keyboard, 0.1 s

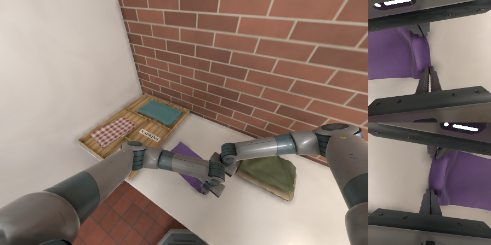R 187 772 333, -6 100 4, -76 -7 65, 1. L 110 772 242, -6 100 4, 76 7 -65, 6. Base. Head 2 45. Camera 1587, 0 71 70, 100 0 0

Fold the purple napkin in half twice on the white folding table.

R> r1 x1 L> r1
